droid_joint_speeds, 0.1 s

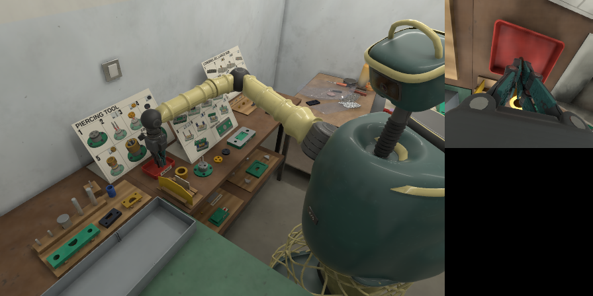R joints 110 71 68 104 95 85 79, 690 -488 63, 0 0 -100, -74 -67 0, 5. Torso joints 529. Base. Camera 605 436 866, -17 -76 -63, -98 22 0

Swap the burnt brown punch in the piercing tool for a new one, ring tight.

[-0.02, -0.02, -0.02, -0.01, -0.01, -0.04, 0.01, 1.00, 0.000, 0.000, 0.000, 0.00]
